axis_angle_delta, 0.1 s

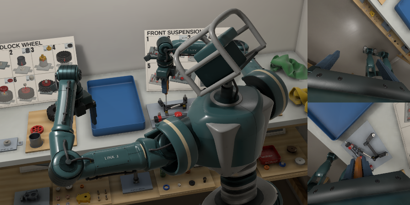R 503 -134 162, 0 0 -100, 58 -82 -1, 20. L 339 372 308, 0 0 -100, 0 -100 0, 110. Base. Camera -733 849 1213, 65 -49 -58, -61 -79 -3

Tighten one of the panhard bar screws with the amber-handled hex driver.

right position: 0.0 -0.1 -0.4; rotation: 0.00 -0.01 -1.00 1.0; gripper: 1.5
base: 0.0 0.0 0.0
